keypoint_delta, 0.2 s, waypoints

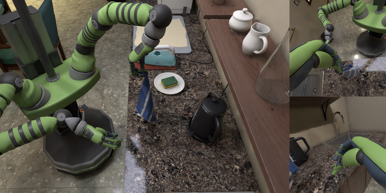R -121 847 482, 71 67 23, 50 -24 -83, 30, tips 14 18 147, 23 64 144, 6 64 144. L 4 597 650, 22 97 9, 90 -24 37, 0, tips 15 -35 146, 24 -48 144, 7 -49 144. Camera 991, 1 76 65, 100 -1 0

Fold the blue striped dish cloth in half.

R500500500501499496497502503t500500500i500500500m500499500 L500500499t500493499i498506498m500504498
